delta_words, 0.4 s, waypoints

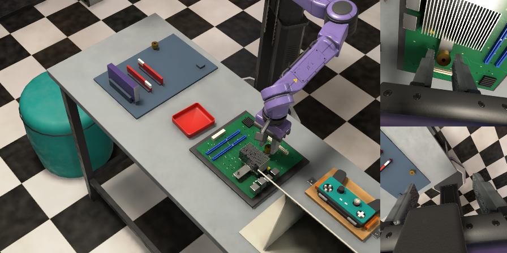R -257 992 1627, 0 100 0, -27 0 96, 94. L 233 1246 975, 0 100 0, -73 0 68, 32. Base. Camera 1325, 0 76 64, 100 0 0

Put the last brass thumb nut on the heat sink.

R away 1 L left 88 up 24 away 123 ccw 22 B500500500
